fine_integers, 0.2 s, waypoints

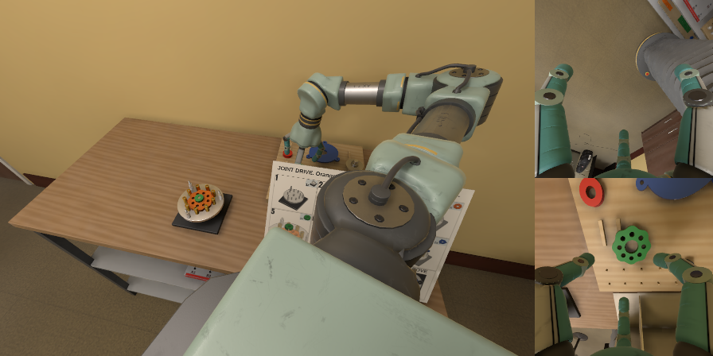R 261 -583 113, 8 0 -100, -96 26 -8, 91, tips 0 -53 147, 46 27 147, -46 27 146. L 345 291 384, 0 0 -100, 0 -100 0, 142, tips 0 82 147, 71 -41 147, -71 -41 147. Base. Head -58 48. Camera 65 -68 628, 35 -57 -74, -85 -53 0
26064,-58289,11315,-18704,24388,-744,9063,0,-5338,14673,4619,2687,14672,-4596,2665,14643,34492,29103,38423,31405,7,-27,14210,0,8201,14656,7110,-4105,14652,-7110,-4104,14653,0,0,0,-10151,8373

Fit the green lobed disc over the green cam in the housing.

25254,-60570,8481,-19947,22966,-1283,9073,0,-5363,14674,4624,2704,14664,-4646,2693,14635,34537,29119,38404,31401,11,-15,14210,0,8201,14656,7110,-4105,14652,-7110,-4104,14653,-1,0,1,-10135,8370
